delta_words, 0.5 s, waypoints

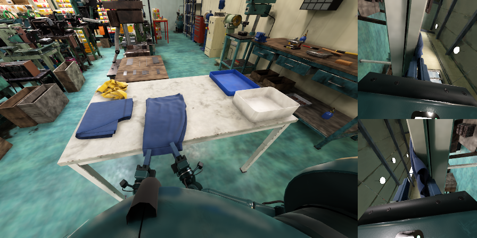R -32 507 327, -45 -20 87, -4 98 20, 43. L -140 505 294, 5 -13 99, 3 -99 -14, 5. Base. Head -12 44. Camera 509, 0 69 72, 100 0 0

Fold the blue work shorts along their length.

R right 1 up 4 near 2 tipnear 1 tipright 1 close 13 L close 5 B500500500
